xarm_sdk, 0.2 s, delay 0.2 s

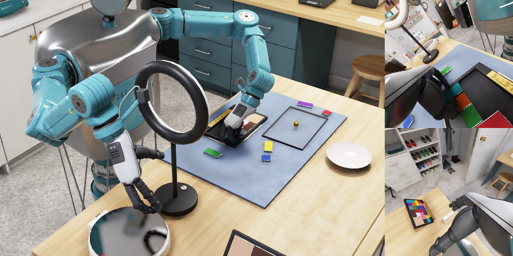R 631 -432 328, 25 61 -75, 50 -75 -44, 96, tips 15 -12 123, 21 106 124, 4 106 125. L 445 140 18, -12 0 -99, 2 100 0, 17, tips 18 -24 107, 18 -68 108, 7 -44 64. Base. Camera 1172 -1025 1010, -50 66 -57, 80 60 -1
right.set_servo_cartesian([631.3, -431.9, 328.5, -149.9, -29.3, 17.8])
right.set_gripper_position(850)
right.move_thumb(15.0, -11.9, 123.1)
right.move_index(21.2, 105.6, 124.2)
right.move_middle(4.1, 106.2, 125.3)
left.set_servo_cartesian([444.6, 140.5, 18.0, -179.7, -7.1, 178.9])
left.set_gripper_position(147)
left.move_thumb(17.9, -24.2, 107.0)
left.move_index(17.8, -67.7, 108.5)
left.move_middle(6.5, -43.9, 63.7)
base.move(0.0, 0.0, 0.0)

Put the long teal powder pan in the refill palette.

right.set_servo_cartesian([631.2, -432.1, 328.6, -149.9, -29.3, 17.7])
left.set_servo_cartesian([451.2, 139.0, 32.5, -179.5, -6.7, 180.8])
left.set_gripper_position(173)
left.move_thumb(17.0, -21.7, 107.0)
left.move_index(16.8, -72.7, 108.5)
left.move_middle(6.5, -43.9, 66.7)
